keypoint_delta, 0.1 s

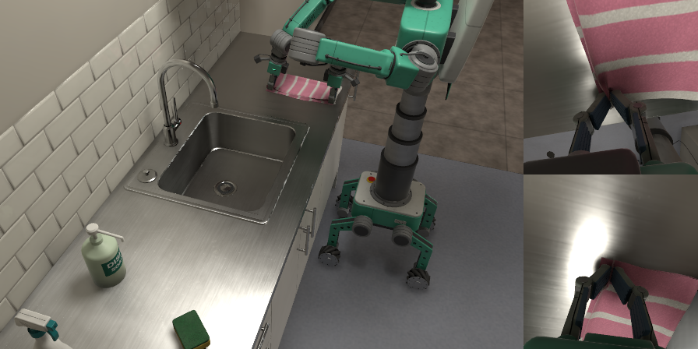R 33 1107 1710, -19 98 7, 32 0 95, 3. L 277 1111 1614, -6 100 2, 32 0 95, 4. Base. Camera 1124, 0 69 73, 100 1 0

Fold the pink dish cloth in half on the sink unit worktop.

R500500500501500504498500496 L500501500499501496502501505 B500500500
